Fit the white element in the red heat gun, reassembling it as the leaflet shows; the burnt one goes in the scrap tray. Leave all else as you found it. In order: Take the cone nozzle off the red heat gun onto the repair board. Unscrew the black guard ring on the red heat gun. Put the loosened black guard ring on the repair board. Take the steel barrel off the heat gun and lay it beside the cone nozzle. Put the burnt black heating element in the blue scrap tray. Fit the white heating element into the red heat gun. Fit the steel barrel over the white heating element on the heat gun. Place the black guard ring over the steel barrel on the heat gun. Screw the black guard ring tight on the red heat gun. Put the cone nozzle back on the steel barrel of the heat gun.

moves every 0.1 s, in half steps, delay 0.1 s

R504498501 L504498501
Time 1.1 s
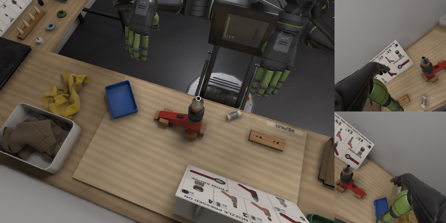C565 R481638372500600500463500407096t515488623i521606624m504606625r487607622l472604602e456645434 L560640343500600500536500593096t515512623i521394624m504394625r487393622l472396602e632633350

R504494501 L504494501
R504482501e500484500 L504482501e500484500
R501464502e500468500 L501466502e500466500
R503452503e500456500 L501452502e498456499
R504444501e503450497 L503444503e497452503
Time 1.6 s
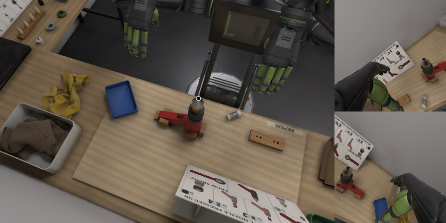C565 R481631372500600500463500407096t515488623i521606624m504606625r487607622l472604602e456639434 L560634343500600501536500593096t515512623i521394624m504394625r487393622l472396602e632627350

R504448501e502452499 L504450501e499454502
R502454501e500458500 L504456501e500458500
R502458501e500460500 L502458501e498460499
R502458501e501460498 L501456502e498460499
R503458503e500460500 L503458503e500460500
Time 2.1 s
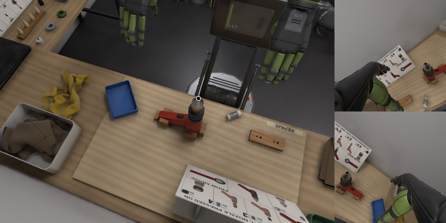C565 R481619372500600500463500407096t515488623i521606624m504606625r487607622l472604602e457626434 L560621342500600501536499593096t515512623i521394624m504394625r487393622l472396602e631615351

R503460503e500462500 L504460501e502462499
R503464503e498466501 L504468501e503466497
R504478501e495476503 L504480501e504476495
hold
hold
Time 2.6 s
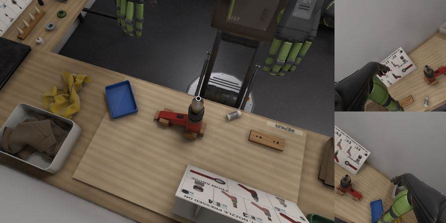C565 R481612372500600500463500407096t515488623i521606624m504606625r487607622l472604602e456619434 L561615342500600501536500593096t515512623i521394624m504394625r487393622l472396602e632608350

hold
hold
R503496503
hold
Ri501500500r500492501l500499501
Ri502500500m501500500r500462496l502480507 L501498502
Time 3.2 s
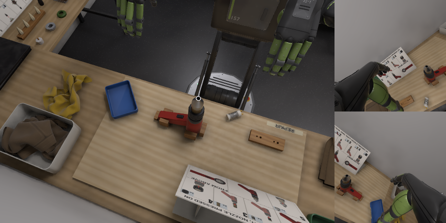C565 R481612372500600500463500407096t515488623i521606624m504606625r487607622l472604602e456619434 L561615342500600501536500593096t515512623i521394624m504394625r487393622l472396602e632608350

Rm502500500r502437471l505448498
Ri502500500r502446450l507437471
Rr502473451l505458452
Rr501495473l502486464
Rl500500482
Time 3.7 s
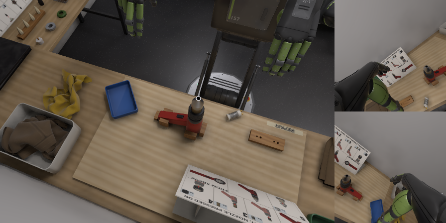C565 R481612372500600500463500407096t515488623i524605624m506606625r489540576l479538578e456619434 L560615343500600501536500593096t515512623i521394624m504394625r487393622l472396602e632608350

Rr500501497l500501496
Rr500500498l500501497
Rr500500499 Li501500500r500508501l500501501
Rl501500498 Li502500500m501500500r500538496l502520507
Rl501500499 Lm502500500r502563471l505552498
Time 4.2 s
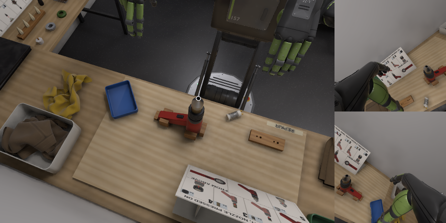C565 R481612372500600500463500407096t515488623i524605624m506606625r490540566l478539560e456619434 L560615343500600501536500593096t515512623i522395624m504394625r487406623l472401605e632608350

Li502500500r502554450l507563471
Lr502527451l505542452
Lr501505473l502514464
Ll500500482
Lr501500498l500499496
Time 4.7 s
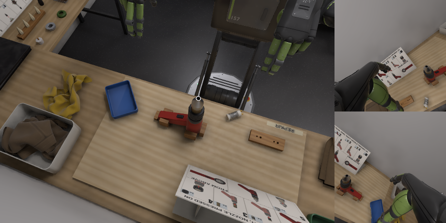C565 R481612372500600500463500407096t515488623i524605624m506606625r490540566l479539560e456619434 L560615343500600501536500593096t515512623i524395624m506394625r490460568l478462564e632608350

R509504497t500511501i500485501m500488500 L502506501501500504500t500495501i500507501m500505500r500500498l501499496
R518516489e499498504 L497520497503498511500e521514494
R532530476t500513501i500487500m500488500e502492507 L494542494506494523500m500505500e534532485
R548542465t500511500i500497500m500489500e505484506 L492566493508492534500t500496501m500501500
R561554452t500506500i500496500m500495500e509486490 L488584490510492543500t500490502i500504501m500504501r500499499l500500499
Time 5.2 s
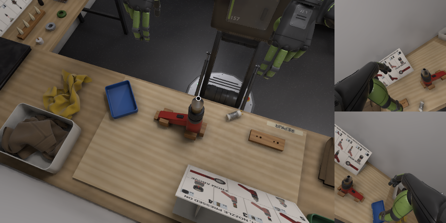C565 R485617368500600500463500407076t515501624i524590625m506593625r490540566l479539560e456618435 L558622342488599503533501594092t515507624i524402625m506399625r490460566l479461560e636611349

R567560445t500505500m500495500 L485594489510492549500t500496501i500501500m500501500r500499500l499500500
R569564444t500507500i500495500m500497500r500500499l500500499 L482600490511490552500t500493501i500504501m500504500r500500499l500500499
R569564444t500501500i499500500m501500500r500501500l500501500 L480600492512490550500t500490501i499505501m500505500r500500497l501500497
R568564448t500508500i500496500m500496500r500501499l500500499 L478598495512490550500t500504499i500498500m501500500r500500501l501500500
R568566450t500498500i500501500m501500500r500500501l500500501 L475600499511490552500i500496499
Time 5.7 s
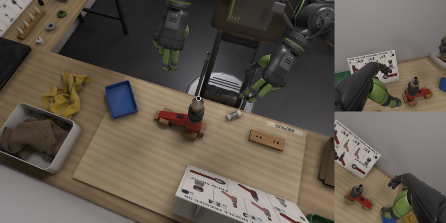C565 R505637351500600500463500407062t515509624i523585626m506587625r490540566l479539559e462618422 L550650339441580510522504597076t515496626i523407627m506404626r490460564l479461557e653643343

R565562453 L476600497512490550500r500500502
R562558456m500501500 L480600492512490550500l500500501e537610528
R549548463 L480598492511490545500e532608533
R531534474r500500499 L480598498509492538500e518608537
R515518486 L477596499507494531500e505602539
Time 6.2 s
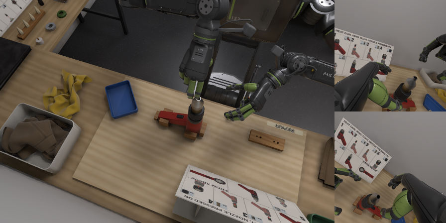C565 R519651340500600500463500407064t515508624i524586626m506586625r490540567l478539560e469622409 L543676337413547511513501599088t515505625i524402625m507401626r490460566l479461559e662672350

R505508497 L475590501505494525500e497592539
L474586503503496518500e486582538
L474582504501496511500e479570533
L478568504
L484548504
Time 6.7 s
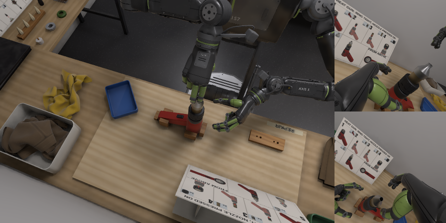C565 R520652339500600500463500407064t515507624i524586626m506586625r490540566l478539560e469622409 L536698337406534509510499600088t515505625i524402625m507401626r490460566l479461559e659693359

L491528501500500500500
L496510501
hold
L501498502
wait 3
R501496504 L501496502
L501494502
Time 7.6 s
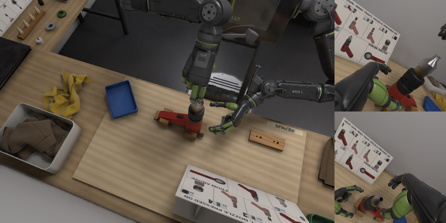C565 R519652339500600500463500407064t515507624i524586626m506586625r490540566l478539560e469622409 L535702337406534509510499600088t515505625i524402625m507401626r490460566l479461559e658695361

hold
L499498502
hold
R499500502 L497498503
R498512501 L487502502
R498528499 L474506503
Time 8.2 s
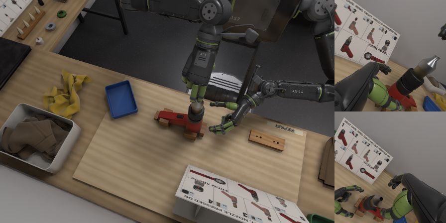C565 R519653339500600500463500407064t515507624i524586626m506586625r490540566l478539560e469623409 L534702337406534509510499600088t515505625i524402625m507401626r490460566l479461559e656696361

R497544497 L459512504
R497556497 L452516506
R498562501 L456516507e456518499
R501558504 L466512508e465514500
R503546505 L472508508e470512501
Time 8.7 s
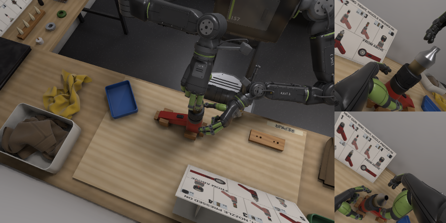C565 R519667339500600500463500407064t515507624i524586626m506586625r490540566l478539560e467630408 L524706338406534509510499600088t515505625i524402625m507401626r490460566l479461559e646701361

R501534504 L479506508t500496500i500505500m499504500e477508501
R501524502 L490502505
R501518502 Lt500496500i500505500m500505500
R501510502 Lt500496500i500504500m500505500
Lt500496500i500505500m500505500
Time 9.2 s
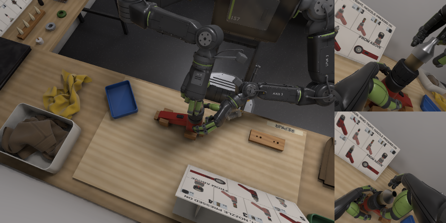C565 R519675339500600500463500407064t515507624i524586626m506586625r490540566l478539560e466633408 L520708339406534509510499600079t515500625i524408625m506406626r490460566l479461559e643702361

Lt500496500i500505500m500505500
Rt500505500i500496500m500495500 Lt500496500i500505500m500505500
L499498502t500496500i500505500m500505500
Ri500495500m500495500 Lt500496500i500505500m500505500
Rt500504500i500495500m500495500 Lt500496500i500505500m500505500
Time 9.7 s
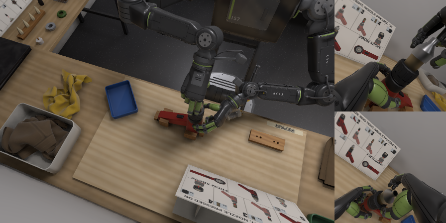C565 R519675339500600500463500407056t515511624i524583626m506582625r490540566l478539560e466633408 L520708339406534509510499600065t515494625i524415625m506414626r490460566l479461559e643702361

Rt500504500i500495500m500495500 Lt500496500i501500500m500500499
Rt500504500i500495500m500495500 Lt500496500i500499500m500499500
Rt500504500i500495500m500495500 Lt500496500
Rt500504500i500495500m500495500 Lt500496500
Rt500504500i500494500m500495500 Lt500496500
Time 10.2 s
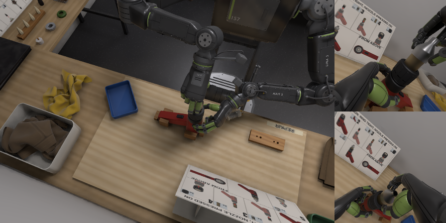C565 R519675339500600500463500407043t515517624i524575626m506574625r490540566l478539560e466633408 L520708339406534509510499600059t515488625i524415625m506413626r490460566l479461559e643702361

Rt500504500i500494500m500495500 Lt500496500
Rt500504500i500494500m500494500 Lt500496500
Rt499500500i500499500m500499500 Lt500498500i500502500m500502500
Rt500508499i499496499m500497499l501500499 Lt500490499i500505500m500506499r500500498l500500498
Rt501516497i499493498m500494497r500500497l501500497 Lt501483497i499509499m500510498r500500497
Rt502521495i499490497m500490496 Lt501480496i499510499m500510498l501500497
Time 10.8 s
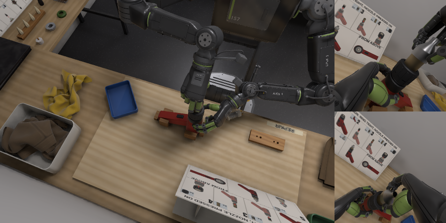C565 R519675339500600500463500407036t515519625i524570626m506570626r490540566l479539560e466633408 L520708339406534509510499600055t515485625i524416625m506414626r490460566l479461559e643702361

Rr500500497l501500497 Lt501480496i499511499m500511498r500500497
Rt502521495i499488498m500489497r500500497l501500497 Lt501480496r500500497l501499497
hold
Ri498488497r500500497l500500498 Lr500500497l500500498
Rr500500497l500500498 Ll500500498
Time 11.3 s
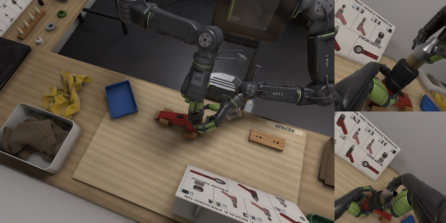C565 R519675339500600500463500407033t515522624i525569626m506569625r490540561l479539555e466633408 L520708339406534509510499600053t515484624i524417625m506415625r490460561l479460555e643702361

Lr500499497l500500498
Rr500501498l500501498
Lr500499498l500499498
Rt502525493i498487496m499488495
Rt503533489i498483495m499484494r499501499l500501499
R501496502t503534488i498482495m499483493 Lr499499499l500499499
R501490502t504535488r500501499l500501499
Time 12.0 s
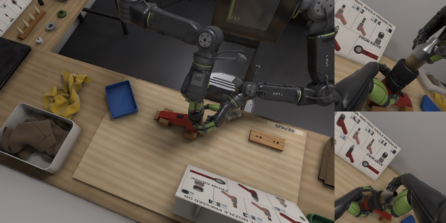C565 R519675339500600500463500407032t515522624i525569625m506569625r490541557l478541552e466633408 L520708339406534509510499600053t516484624i524417625m507415625r490459557l478459551e643702361

R501480502i497481494m500483493r500502499
R501472502
R501468502
R503468503
R503470503
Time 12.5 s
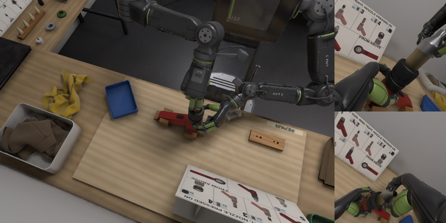C565 R519669339500600500463500407032t515522624i525569625m506569625r490543556l478541551e466631408 L520708339406534509510499600053t515484624i524417625m507415625r490458556l478458551e643702361

R501470502
R501472502
R501482502
hold
hold
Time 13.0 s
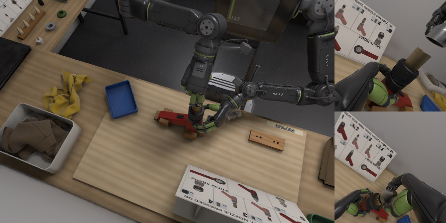C565 R519664339500600500463500407032t515522624i525569625m506569625r490543556l478541551e467628408 L520708339406534509510499600053t516484624i524417625m507415625r490458556l478458551e643702361

R490498514500504500500t504532489i497483495m499484494
R477500528500510500500t503529491i497485496m500486495
R460504548500518500500t503526492i497486496m500487495e471496539
R450514562500524500500t502524493i497487496m500488496
R446534567500530500500t502522494i498487497m500489496
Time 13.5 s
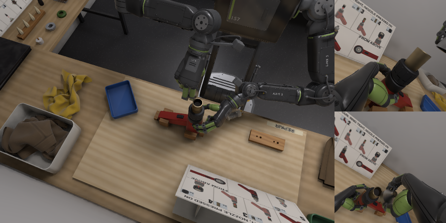C565 R512665346500600500454500411032t516522624i524569626m506569625r490543556l478541551e464628413 L520708339406534509510499600053t516484624i524417625m507415625r490458556l478458551e643702361

R447556565500534500500t502521495i498488497m500490497
R452574561502536501500
R457582558502536501500t501520495
R460584555502536501500i498489497
R461582553500536500500m500491497
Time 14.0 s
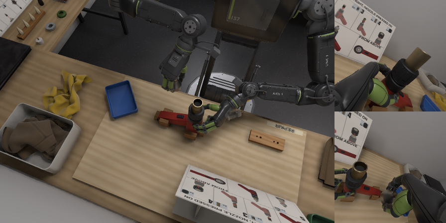C565 R498686364501600500426500433033t516521624i524569626m506569626r490543556l478541551e454638426 L520708339406534509510499600053t515484624i524417625m507415625r490458556l478458551e643702361

R461580553499536502500
R461580551501536502500t501519496
R468580543502532501500
R475580534500528500500
R487582523500522500500
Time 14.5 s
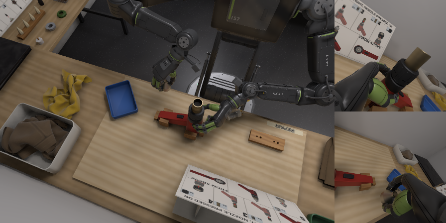C565 R488708376500600500409500458033t516521625i524569625m506569625r490543556l478541551e451649432 L520708339406534509510499600053t515484624i524417625m507415625r490458556l478458551e643702361

R498582514500516500500
R502578507500510500500e509536484
R499568504500508500500e509526486
R499548502
R502532501499502502500
